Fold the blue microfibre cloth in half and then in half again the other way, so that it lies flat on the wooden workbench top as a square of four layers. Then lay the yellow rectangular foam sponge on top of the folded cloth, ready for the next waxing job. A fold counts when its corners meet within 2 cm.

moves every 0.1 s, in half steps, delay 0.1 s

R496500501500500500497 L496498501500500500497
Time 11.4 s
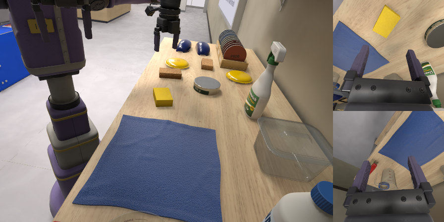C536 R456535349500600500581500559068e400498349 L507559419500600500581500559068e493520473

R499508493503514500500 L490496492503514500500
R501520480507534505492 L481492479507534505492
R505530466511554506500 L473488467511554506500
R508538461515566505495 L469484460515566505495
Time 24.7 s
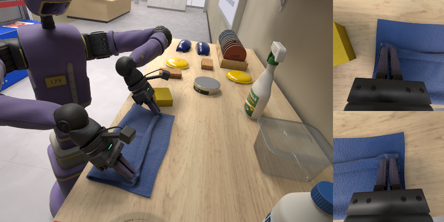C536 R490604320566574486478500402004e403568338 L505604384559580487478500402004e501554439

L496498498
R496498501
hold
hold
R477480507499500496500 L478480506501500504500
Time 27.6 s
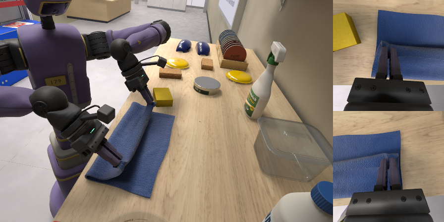C536 R485594320570570485479500402004e394564335 L499595384553584488478500402004e500549439

R539542492 L539542492496500487500
R530532494500500500500 L530532494498500491500
R514518498 L516518497
hold
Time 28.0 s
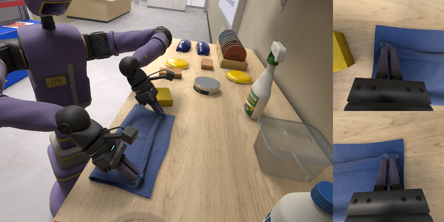C536 R494603319569571485479500402004e405569339 L508603383558580487478500402004e501554440

hold
hold
hold
R496500501500500500527 L499500501499500499527
R496498501 L499498501
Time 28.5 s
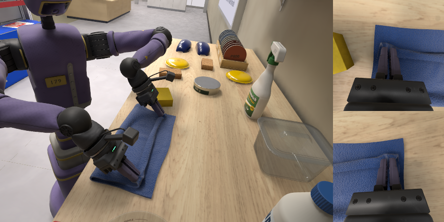C536 R494603319569571485479500402004e406569339 L508604383559580487478500402004e502555440

hold
R496494504 L496494501
R496492504 L496492501
R496486501 L497486500
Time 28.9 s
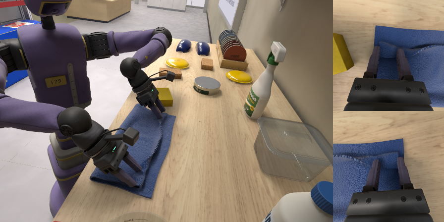C536 R494603318569571485479500402031e406569339 L508603383559580486478499402031e502555440

R496474501500500497500 L497474500
R494458503499500496500 L496458501
R494444503 L497446503e493474501
R496440504499500496500 L499440501
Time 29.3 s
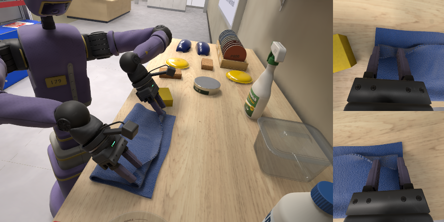C536 R494598318570570485479500402031e405566339 L508598383559580486478499402031e501553441

R496442504 L499440501
R496454501500502497500 L497454500
R496468501500502497500 L497468500
R496484501 L497484500
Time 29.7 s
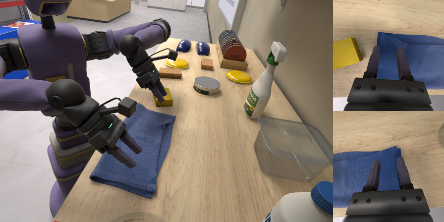C536 R494586318571568484478500402031e405561339 L508586383559580486478499402031e500548442

hold
R496498504
R496498504
R495498507 L500496508500502500508
